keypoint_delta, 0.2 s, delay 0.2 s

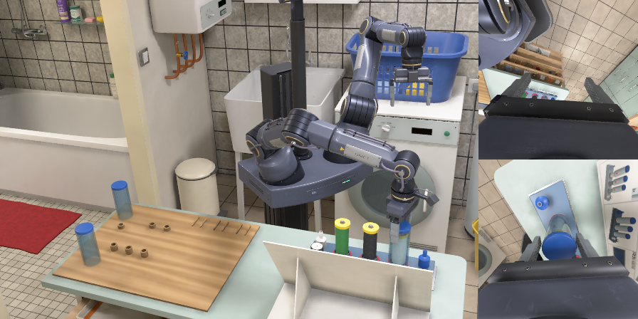R 397 977 1322, 0 100 0, -62 0 -78, 70. L 539 772 1796, -2 98 -20, 99 0 -12, 110. Base. Camera 1125, -4 47 88, 100 8 0

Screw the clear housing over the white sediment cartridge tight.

R500500500495501493504501506 L500500500500500500500500500 B500500500
